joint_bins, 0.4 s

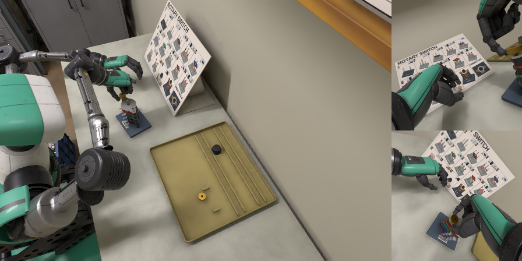R joints 152 13 -86 100 92 -85 75, 486 106 132, 0 0 -100, 97 25 0, 16, tips 10 25 125, 20 66 126, 7 45 70, -10 42 62, -22 41 56. L joints 112 98 -78 134 76 -21 34, 569 224 78, 50 -43 -75, -75 22 -63, 20, tips 15 -30 124, 21 -64 125, 4 -65 125, -12 -65 122, -27 -67 109. Torso joints 48. Base. Camera 432 -577 806, 27 51 -82, 89 -45 2

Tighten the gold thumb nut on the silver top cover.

128 128 128 128 128 128 128 0 128 137 127 129 119 127 128 128 128 128 128 128 128 128 128 128 128 128 128 128 128 128 53 128 128 128 128 128 128 128 128 128 128 128 128 128 128 128 128 128 128 128
